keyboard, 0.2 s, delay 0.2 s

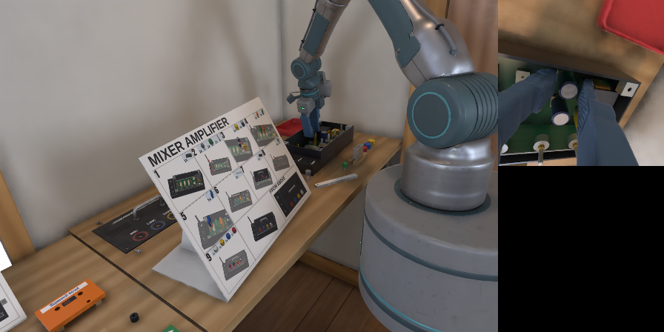R 214 424 1174, 17 96 22, 58 -28 77, 32. Base. Camera 1282, -3 43 90, 100 7 0

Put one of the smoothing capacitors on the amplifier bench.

> x32
